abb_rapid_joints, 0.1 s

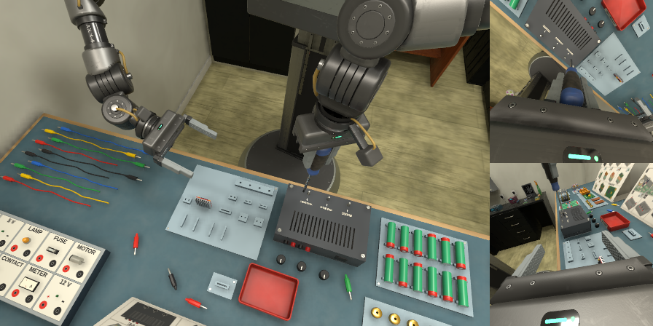R joints 81 39 -123 91 12 40 -113, 513 -85 164, -11 96 -26, 99 11 0, 110. L joints 117 24 -114 120 -66 15 46, 453 168 250, 0 -2 -100, 67 -74 1, 29. Torso joints 780. Base. Camera 777 200 719, -45 -28 -85, -50 86 -2
T_ROB_R: MoveAbsJ [81.2,38.8,-123.5,91.3,12.3,39.7,-113.4], vmax, fine, tool0;
T_ROB_R: g_MoveTo 110.0;
T_ROB_L: MoveAbsJ [116.6,24.5,-114.3,120.3,-65.8,14.6,46.1], vmax, fine, tool0;
T_ROB_L: g_MoveTo 29.2;
Set_torso [780.1];
Set_base [0.0,0.0,0.0];

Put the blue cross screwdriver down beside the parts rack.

T_ROB_R: MoveAbsJ [81.3,38.9,-123.5,91.4,12.2,39.6,-113.3], vmax, fine, tool0;
T_ROB_L: MoveAbsJ [116.3,19.6,-114.2,115.5,-64.5,15.9,38.2], vmax, fine, tool0;
T_ROB_L: g_MoveTo 0.0;
